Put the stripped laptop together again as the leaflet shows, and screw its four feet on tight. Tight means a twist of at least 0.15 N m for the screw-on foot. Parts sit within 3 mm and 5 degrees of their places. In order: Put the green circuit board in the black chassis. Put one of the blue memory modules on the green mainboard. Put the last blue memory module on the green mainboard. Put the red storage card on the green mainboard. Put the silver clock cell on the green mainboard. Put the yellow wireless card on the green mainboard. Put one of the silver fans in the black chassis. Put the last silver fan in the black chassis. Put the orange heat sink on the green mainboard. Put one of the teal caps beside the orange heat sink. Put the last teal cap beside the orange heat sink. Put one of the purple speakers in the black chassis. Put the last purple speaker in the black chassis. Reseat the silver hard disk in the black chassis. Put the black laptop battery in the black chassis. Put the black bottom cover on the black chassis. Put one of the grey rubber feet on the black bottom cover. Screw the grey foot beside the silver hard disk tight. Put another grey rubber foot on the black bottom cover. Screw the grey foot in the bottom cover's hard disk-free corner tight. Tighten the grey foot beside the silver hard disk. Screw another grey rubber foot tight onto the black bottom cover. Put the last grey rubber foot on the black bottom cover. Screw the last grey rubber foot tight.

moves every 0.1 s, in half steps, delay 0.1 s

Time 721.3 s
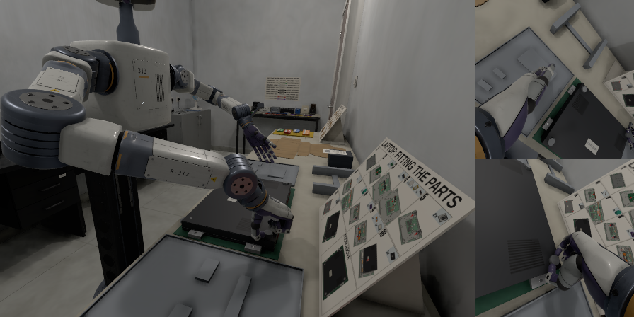C517 R520592373502600501586498551013t520527607i518566608m507545570r490541563l478540556e424518336 L525568489500550414430438464029t556396574i527357597m504346602r482355597l460377585e464514591

Rt488501500i510498500
Rt486503500i511496500
Rt491504500i507495500
Rt498506499i501494499
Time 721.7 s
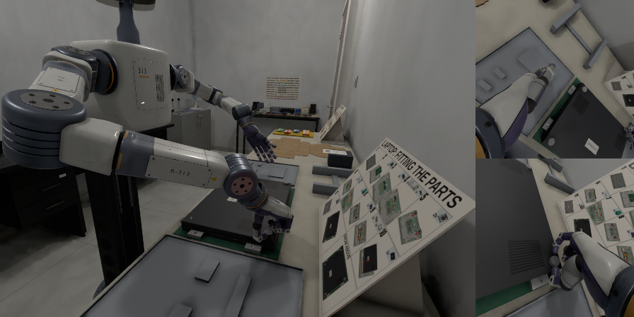C517 R520592373502600501586498551010t506529607i529564608m507545570r490541563l478540556e424518336 L525568489500550414430438464029t556396574i527357597m504346602r482355597l460377585e464514591

Rt504508499i496492498
Rt506509498i495492497
Rt506506499i496495498
Rt507505498
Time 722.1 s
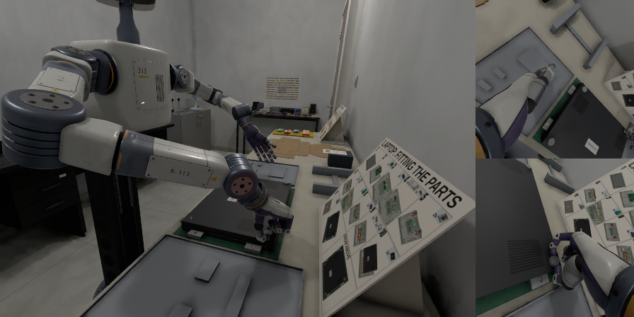C517 R520592373502600501586498551003t506533607i528559608m507545570r490541563l478540556e424518336 L525568489500550414430438464029t556396574i527357597m504346602r482355597l460377585e464514591

Rt508505498i495495497
Rt508505498i495495497
Rt509504497i494495497
Rt509505496i495494496
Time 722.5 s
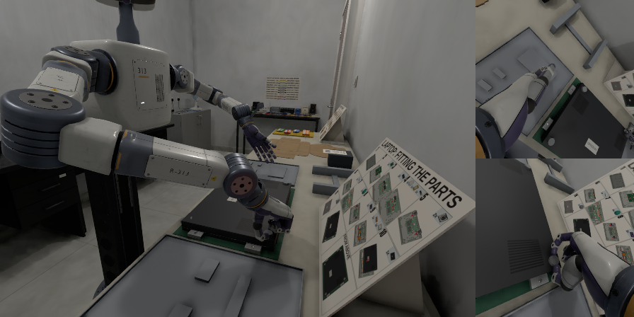C517 R519591372502600501586498551006t510532608i525562609m507545570r490541563l478540556e424518336 L524568489500550414430438464029t556396574i527357597m504346602r482355597l460377585e464514591

Rt508505496i495493496
Rt507506496
hold
Rt502498499i499501499
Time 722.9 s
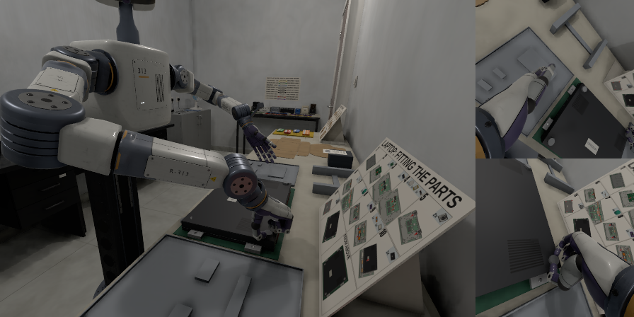C517 R519591372502600501586498551008t518530607i518563609m507545570r490541563l478540556e424518336 L525568489500550414430438464029t556396574i527357597m504346602r482355597l460377585e464514591

Rt501497499i499504499
Rt501497500
R500502503t496498500i503503500
Rt490500500i509499500
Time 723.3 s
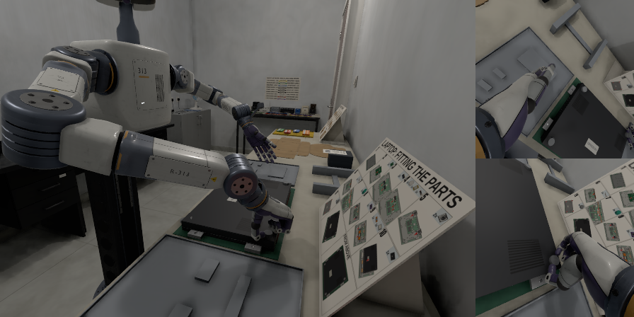C517 R520592373502600501586498551013t519527607i517566608m507545570r490541563l478540556e424518336 L525568489500550414430438464029t556396574i527357597m504346602r482355597l460377585e464514591

Rt487502500i513496500
Rt489504500i509495500
Rt496505500i503494500
Rt502507499i498493498
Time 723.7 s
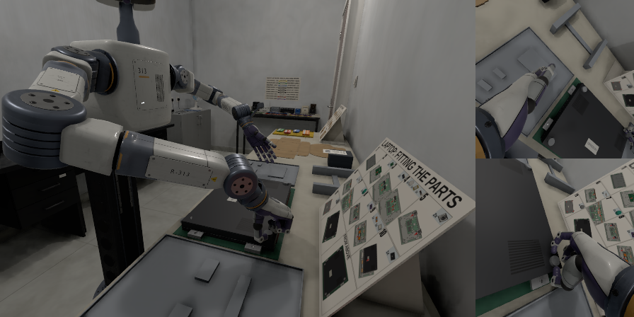C517 R520592373502600501586498551009t505530607i530563608m507545570r490541563l478540556e424518336 L525568489500550414430438464029t556396574i527357597m504346602r482355597l460377585e464514591

Rt505509498i495491497
Rt507507499
Ri496495498
Rt507505498i495496498
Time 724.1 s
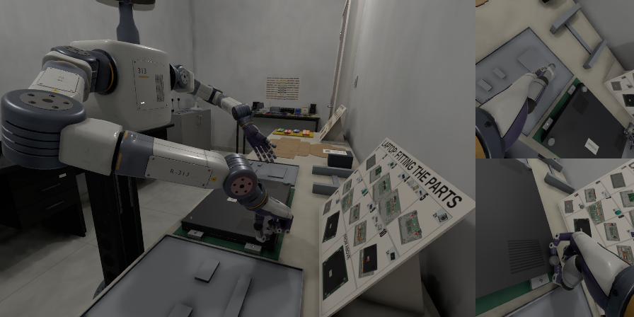C517 R520592372502600501586498551004t507533607i528558608m507545570r490541563l478540556e424518336 L525568489500550414430438464029t556396574i527357597m504346602r482355597l460377585e464514591

Rt507505497
Rt508505497i494496497
Rt509505497
Rt509505496i495494496
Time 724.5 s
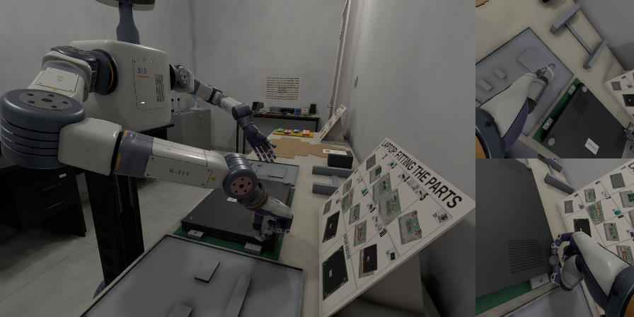C517 R519592372502600501586497551006t511532608i524562609m507545570r490541563l478540556e424518336 L524568489500550414430438464029t556396574i527357597m504346602r482355597l460377585e464514591

Rt508505496i496493496
hold
Rt502498499i498500499
Rt502497499i500503500
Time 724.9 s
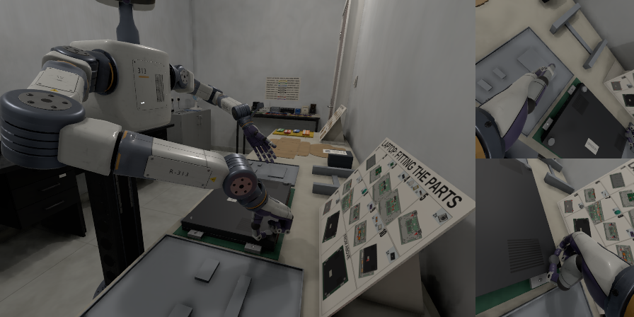C517 R519592372502600501586498551009t518530607i518563608m507545570r490541563l478540556e424518336 L525568489500550414430438464029t556396574i527357597m504346602r482355597l460377585e464514591

Rt502497499i500504500
Rt499498500i502503500
Rt492500500i506501500
Rt487502500i511497500
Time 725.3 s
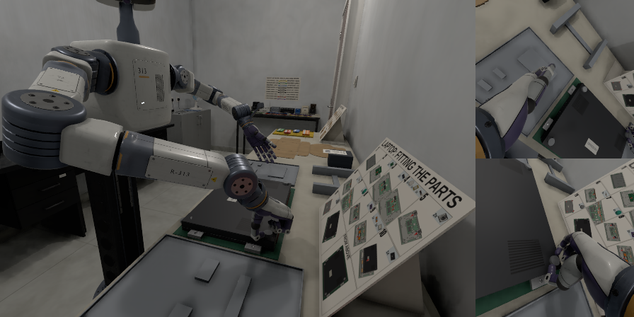C517 R520592373502600501586498551014t518527607i519567608m507545570r490541563l478540556e424518336 L525568489500550414430438464029t556396574i527357597m504346602r482355597l460377585e464514591

Rt487503500i511496500
Rt493504500i506495500
Rt500506500i500493499
Rt505509499i496491498
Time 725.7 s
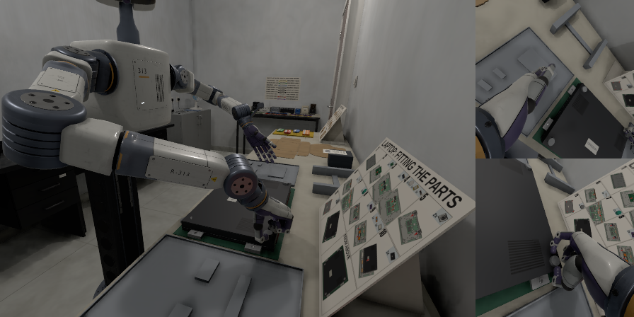C517 R520592373502600501586498551008t505530607i530562608m507545570r490541563l478540556e424518336 L525568489500550414430438464029t556396574i527357597m504346602r482355597l460377585e464514591

Rt506509498i495492497
Rt506506499i496495498
Rt506505498
Rt507504498i495496497
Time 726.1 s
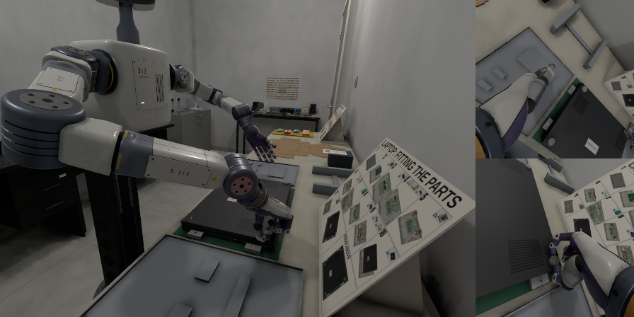C517 R520592372502600501586498551004t507533607i528559608m507545570r490541563l478540556e424518336 L525568489500550414430438464029t556396574i527357597m504346602r482355597l460377585e464514591

Rt508504497i494496497
Rt509504497
Rt509505496i495494496
Rt508505496i495493496
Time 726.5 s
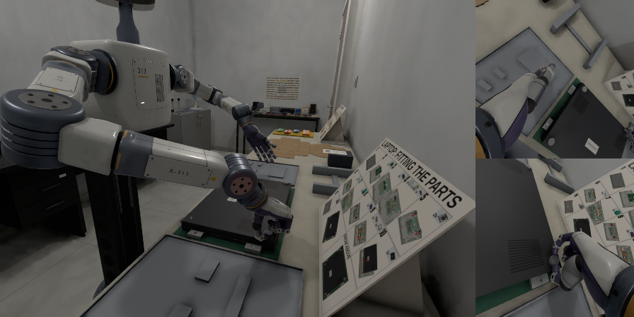C517 R519592372502600501586498551007t512532608i523562609m507545570r490541563l478540556e424518336 L524568489500550414430438464029t556396574i527357597m504346602r482355597l460377585e464514591

Rt507505497
hold
Rt503498499i500501500
Rt502497499i499504500
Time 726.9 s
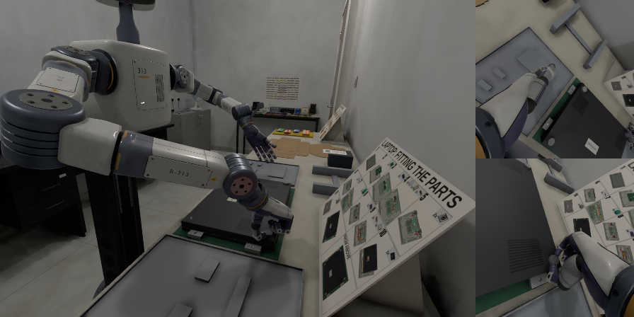C517 R520592372502600501586498551009t518530608i518563608m507545570r490541563l478540556e424518336 L525568489500550414430438464029t556396574i527357597m504346602r482355597l460377585e464514591

Rt500497499i500504499
Rt495499500i505502500
Rt490501500i510499500
Rt487503500i512496500
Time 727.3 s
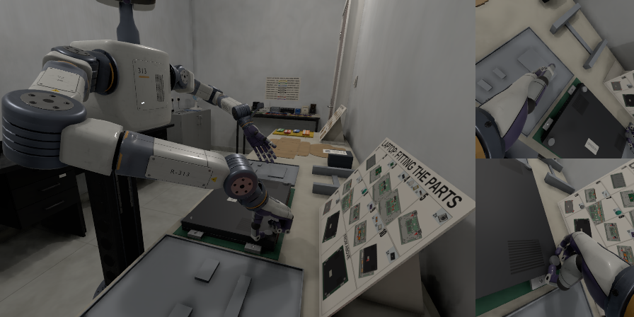C517 R520592373502600501586498551014t516527607i521567608m507545570r490541563l478540556e424518336 L525568489500550414430438464029t556396574i527357597m504346602r482355597l460377585e464514591

Rt490504500i508495500
Rt497505499i502494499
Rt503507499i497492498
Rt506509498i495492497
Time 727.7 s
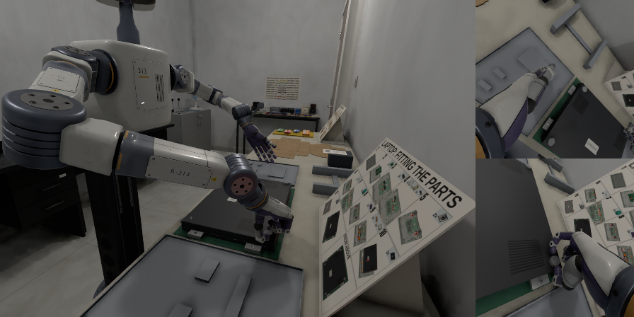C517 R520592373502600501586498551006t505531606i530560608m507545570r490541563l478540556e424518336 L525568489500550414430438464029t556396574i527357597m504346602r482355597l460377585e464514591

Rt506506499
Ri496495498
Rt507505498i495496497
Rt508505497i495496497
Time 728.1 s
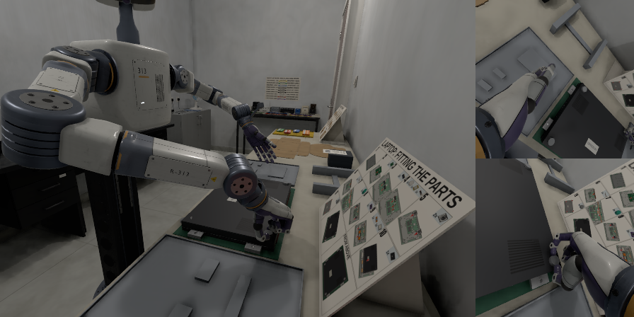C517 R520592372502600501586498551004t507533607i528559608m507545570r490541563l478540556e424518336 L525568489500550414430438464029t556396574i527357597m504346602r482355597l460377585e464514591

Rt509504497i495496497
Rt509504497i495495497
Rt509505497i495494497
Ri496493497
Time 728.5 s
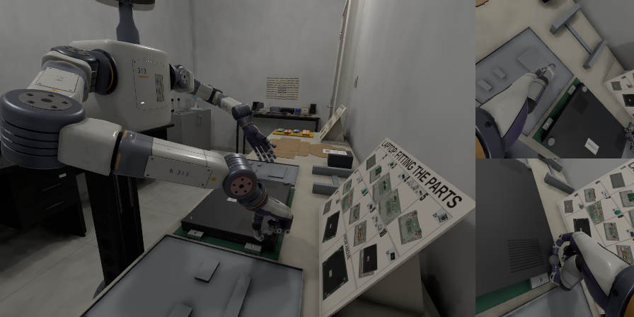C517 R519592372502600501586498551007t514532608i522563609m507545570r490541563l478540556e424518335 L524568489500550414430438464029t556396574i527357597m504346602r482355597l460377585e464514591

Rt506506497
Rt503498499i498500500
Rt503497499i499503500
Ri499504499
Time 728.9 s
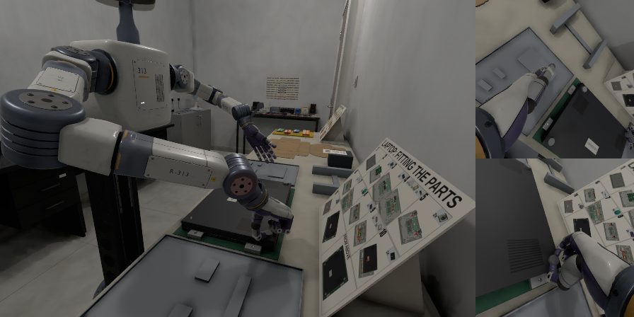C517 R520592372502600501586498551010t518529607i518563609m507545570r490541563l478540556e424518336 L525568489500550414430438464029t556396574i527357597m504346602r482355597l460377585e464514591

Rt498498499i503503499
Rt491500500i508501500
Rt487502500i512497500
Rt488503500i510496500
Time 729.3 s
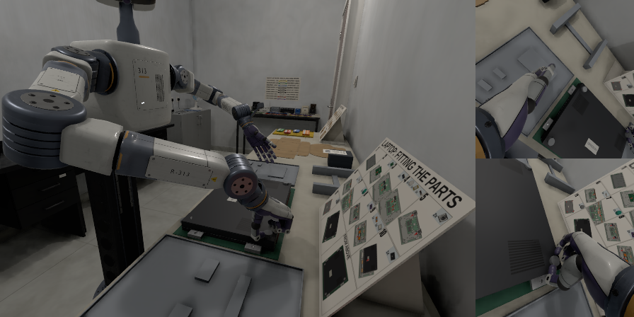C517 R520592373502600501586498551014t514527607i523567608m507545570r490541563l478540556e424518336 L525568489500550414430438464029t556396574i527357597m504346602r482355597l460377585e464514591

Rt494505500i504494500
Rt501507499i499493498
Rt505509499i495491498
Rt506507499i495493498
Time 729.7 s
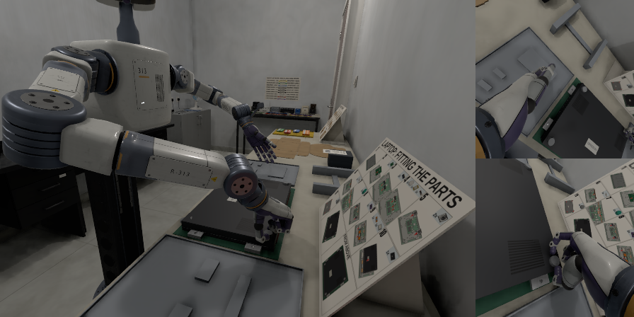C517 R520592373502600501586498551004t506532607i529559607m507545570r490541563l478540556e424518336 L525568489500550414430438464029t556396574i527357597m504346602r482355597l460377585e464514591

hold
Rt507505498i496495497
Ri496496497
Rt509505497i495496497
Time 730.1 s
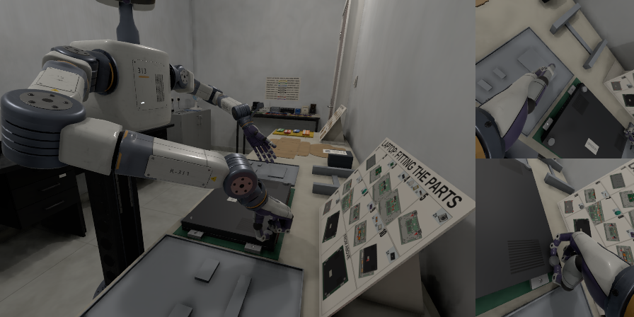C517 R519592372502600501586498551004t508533608i527559609m507545570r490541563l478540556e424518336 L525568489500550414430438464029t556396574i527357597m504346602r482355597l460377585e464514591

Rt509504497i494495497
Rt509505496i494495496
Rt508505496
Rt507506496
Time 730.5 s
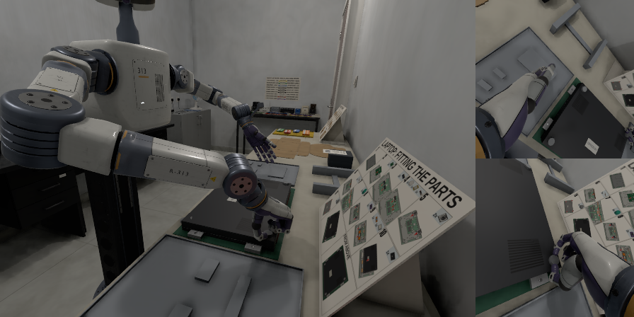C517 R519592372502600501586498551008t515531608i520563609m507545570r490541563l478540556e424518335 L524568489500550414430438464029t556396574i527357597m504346602r482355597l460377585e464514591

Rt504498499i499499500
Rt503498499i499502500
Rt502497499i499504500
Rt499498499i500504499
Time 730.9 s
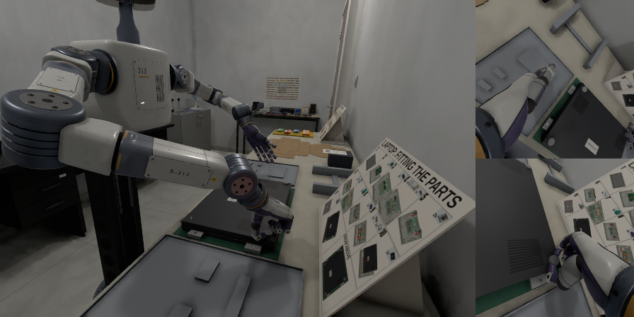C517 R520592372502600501586498551011t519528607i518564608m507545570r490541563l478540556e424518336 L525568489500550414430438464029t556396574i527357597m504346602r482355597l460377585e464514591

Rt493499500i505501500
Rt488501500i511498500
Rt487503500i512495500
Rt491504500i507495500
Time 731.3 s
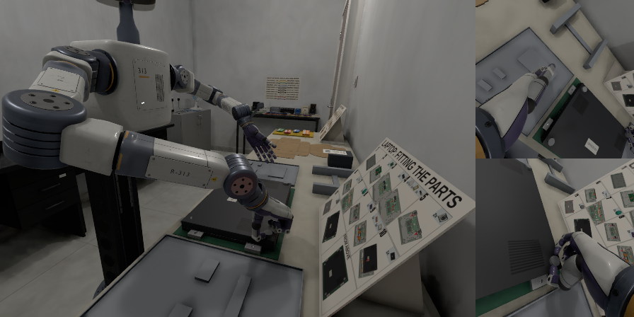C517 R520592373502600501586498551013t510527607i526566608m507545570r490541563l478540556e424518336 L525568489500550414430438464029t556396574i527357597m504346602r482355597l460377585e464514591

Rt499506500i501494499
Rt504508499i496492498
Rt506509498i495492497
Rt506506499
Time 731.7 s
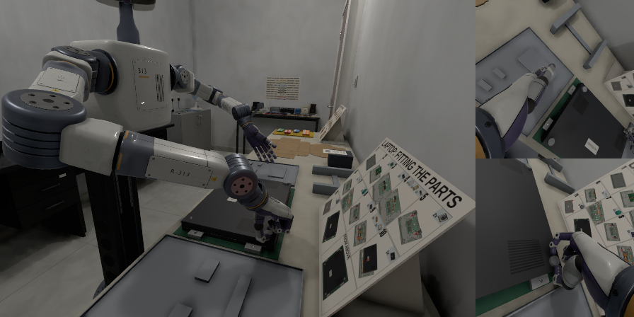C517 R520592372502600501586498551004t506533607i528558607m507545570r490541563l478540556e424518336 L525568489500550414430438464029t556396574i527357597m504346602r482355597l460377585e464514591

Ri496495498
Rt507504498i495496498
Rt508504497i495496497
Rt509504497i494496497
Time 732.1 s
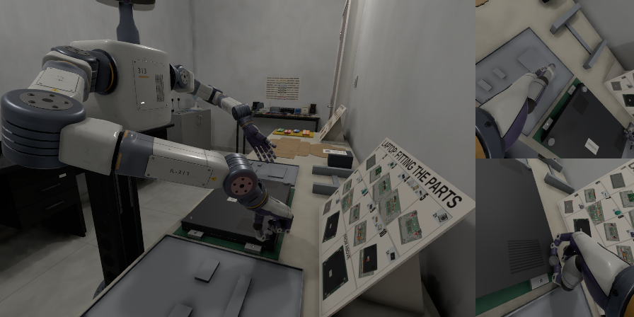C517 R519592372502600501586498551005t508533608i525561609m507545570r490541563l478540556e424518336 L524568489500550414430438464029t556396574i527357597m504346602r482355597l460377585e464514591

Rt510504497
Rt509505496i495494496
Rt508505497
hold
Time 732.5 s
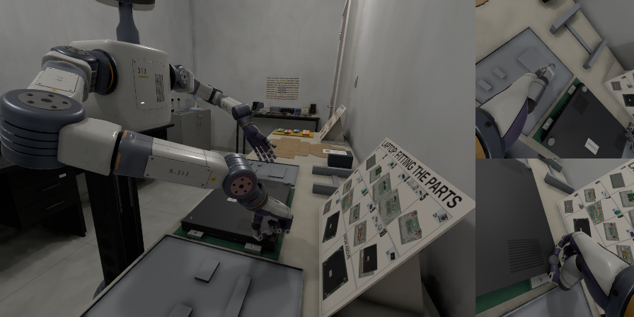C517 R519592372502600501586498551008t516531608i518563608m507545570r490541563l478540556e424518335 L524568489500550414430438464029t556396574i527357597m504346602r482355597l460377585e464514591

Rt503498499i499501500
Rt503497499i499504500
Rt502497499
Rt497498500i504503500
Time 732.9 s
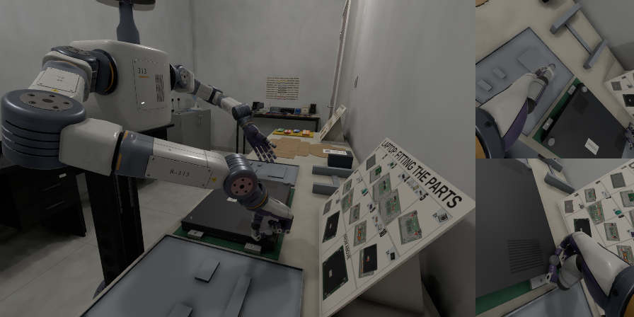C517 R520592373502600501586498551013t519527607i517566608m507545570r490541563l478540556e424518336 L525568489500550414430438464029t556396574i527357597m504346602r482355597l460377585e464514591

Rt490500500i509499500
Rt487502500i512496500
Rt489504500i509495500
Rt496505500i503495499
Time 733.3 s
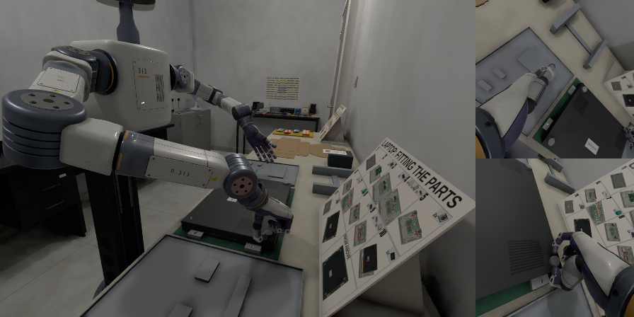C517 R520592373502600501586498551010t506529607i530563608m507545570r490541563l478540556e424518336 L525568489500550414430438464029t556396574i527357597m504346602r482355597l460377585e464514591

Rt502508499i498493498
Rt505509498i495491497
Rt506507499
Ri496495498
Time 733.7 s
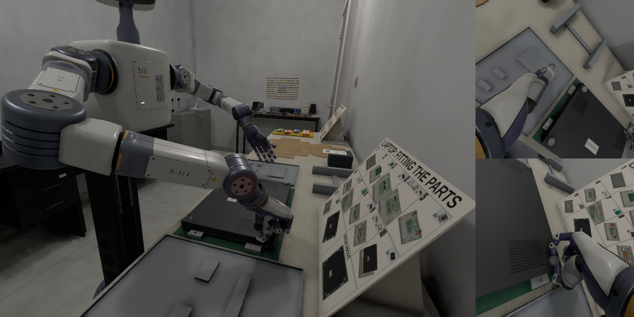C517 R519592372502600501586498551003t506533607i528558608m507545570r490541563l478540556e424518336 L525568489500550414430438464029t556396574i527357597m504346602r482355597l460377585e464514591

Rt507505498
Rt508504497i495496497
Rt509504497i494496497
Rt510504497i494495497
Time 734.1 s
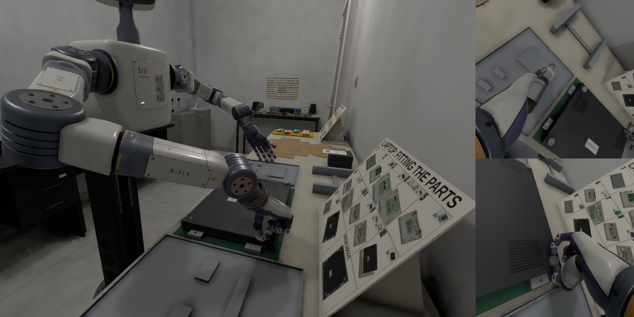C517 R519592372502600501586498551005t508533607i525561609m507545570r490541563l478540556e424518336 L524568489500550414430438464029t556396574i527357597m504346602r482355597l460377585e464514591

Rt511504497i495494497
Rt511505496i496493496
hold
Rt506498499i497499499
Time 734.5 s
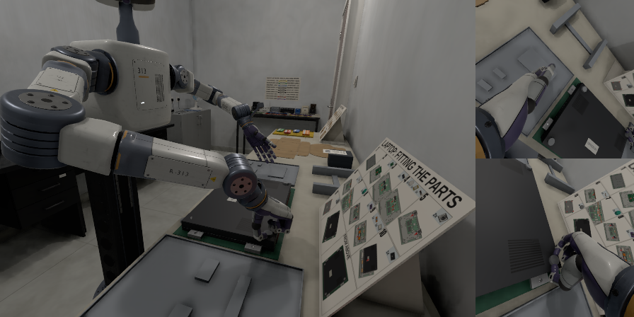C517 R519592372502600501586498551008t515531607i519563609m507545570r490541563l478540556e424518336 L525568489500550414430438464029t556396574i527357597m504346602r482355597l460377585e464514591

Rt505497499i499502499
Rt503496499i499504499
R502500501t499498500i502503500
Rt493500500i507501500
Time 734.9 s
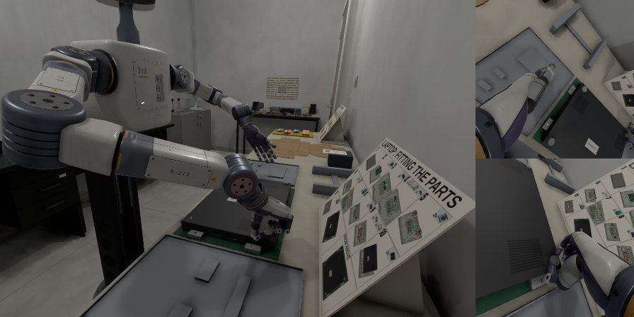C517 R520592373502600501586498551014t519527607i518566608m507545570r490541563l478540556e424518336 L525568489500550414430438464029t556396574i527357597m504346602r482355597l460377585e464514591

Rt488502500i511498500
Rt487503500i510496500
Rt492504500i505495500
R500500500t500506499i500493499
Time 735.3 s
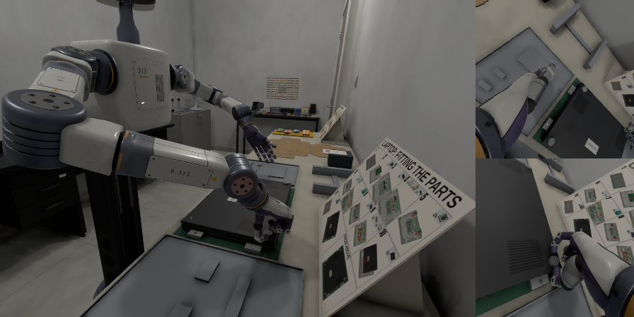C517 R520592373502600501586498551009t505530607i530563608m507545570r490541563l478540556e425518336 L525568489500550414430438464029t556396574i527357597m504346602r482355597l460377585e464514591

Rt505509499i496491498
Rt506509498i496492497
Rt506506499i496495498
Rt507505498
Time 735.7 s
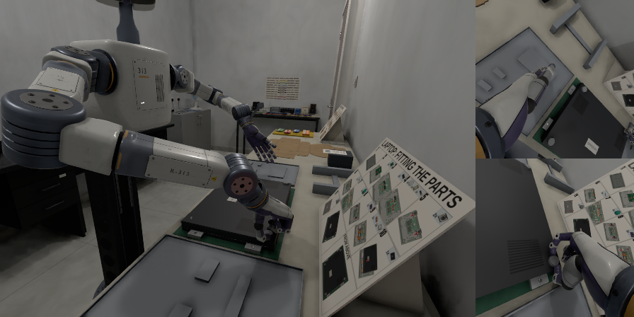C517 R520591372502600501586498551003t506533607i529559608m507545570r490541563l478540556e424518336 L525568489500550414430438464029t556396574i527357597m504346602r482355597l460377585e464514591

Rt508504498i495495497
Rt509504497i494495497
Rt510504497i494496497
Rt511504497i495495497
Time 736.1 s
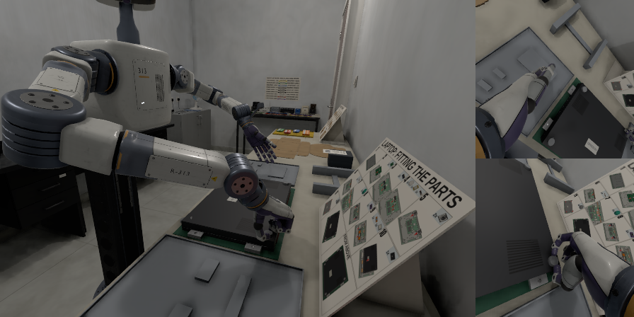C517 R520591372502600501586497551005t508533608i523561609m507545570r490541563l478540556e424518336 L525568489500550414430438464029t556396574i527357597m504346602r482355597l460377585e464514591

Rt512504497i496494497
Ri497494497
hold
Rt509497499i499503500
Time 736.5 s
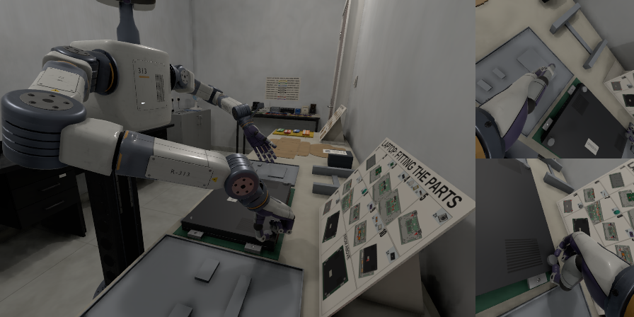C517 R520591372502600501586497551006t511531608i518561608m507545570r490541563l478540556e425518336 L525568489500551414430438464029t556396574i527357597m504346602r482355597l460377585e464514591

Rt508495499i499506500
Rt507496499i500506500
R499500504t497498499i504503500
Rt490501500i510499500
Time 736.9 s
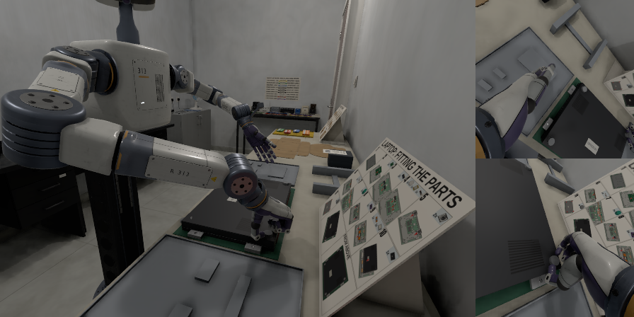C517 R519592373502600501586498551014t518527607i519567608m507545570r490541563l478540556e424518336 L524568489500550414430438464029t556396574i527357597m504346602r482355597l460377585e464514591

Rt486503500i512496500
Rt490504500i508495500
Rt497505499i502494499
Rt504508499i497492498
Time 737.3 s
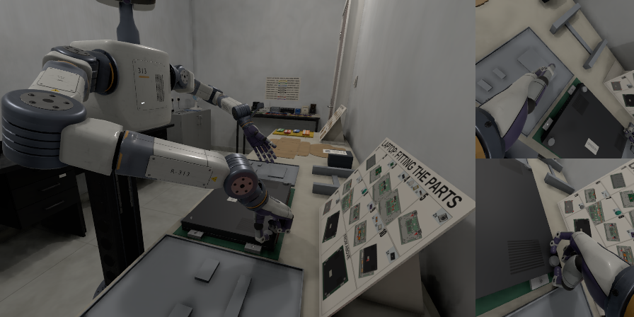C517 R520592373502600501586498551008t505531607i530562608m507545570r490541563l478540556e424518336 L525568489500550414430438464029t556396574i527357597m504346602r482355597l460377585e464514591

Rt506509498i495491497
Rt506506499i496494498
Rt506505498i496495498
Rt507505498i495495497
Rt509504498i495496497
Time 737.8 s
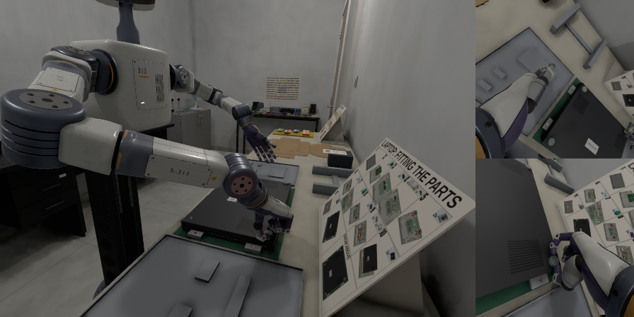C517 R519591373502600501586498551004t506533607i528559608m507545570r490541563l478540556e424518336 L525568489500550414430438464029t556396574i527357597m504346602r482355597l460377585e464514591

Rt510504497i494495497
Rt511504497i494495497
Rt511504497i495494497
Rt511505496
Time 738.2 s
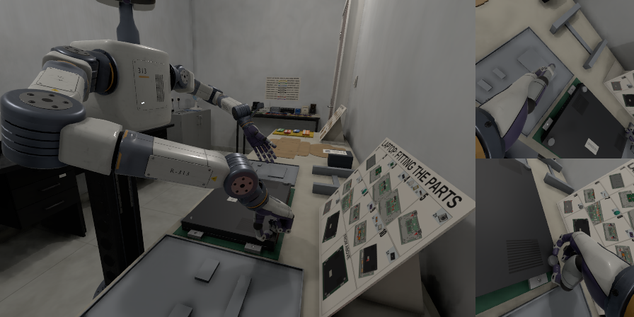C517 R520591372502600501586497551006t510532608i521562608m507545570r490541563l478540556e424518336 L525568489500550414430438464029t556396574i527357597m504346602r482355597l460377585e464514591

hold
Rt508497499i499502500
Rt509496499i499505500
R495500509t508496499i499506500
